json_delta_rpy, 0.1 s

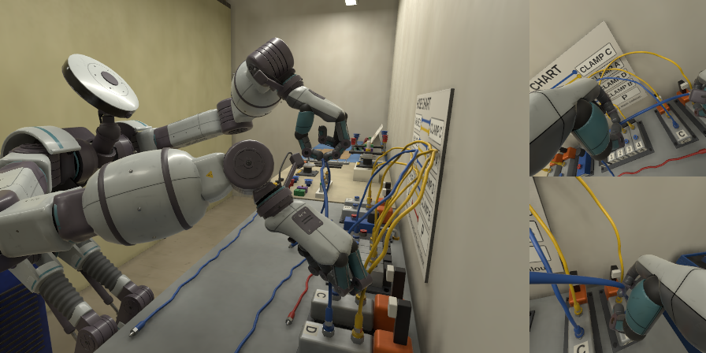R 992 -373 129, 23 32 -92, 81 -58 0, 6, tips 24 39 134, 26 76 136, 9 54 83. L 928 -164 308, 8 2 -100, -99 -7 -8, 0, tips 24 -47 134, 28 -66 136, 9 -56 78. Base. Camera 1027 -892 433, -30 93 -22, 95 32 1

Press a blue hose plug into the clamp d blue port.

{"right": {"grip": 0.06, "middle": {"middle_x": 0.0, "middle_y": -0.3, "middle_z": 1.8}}}
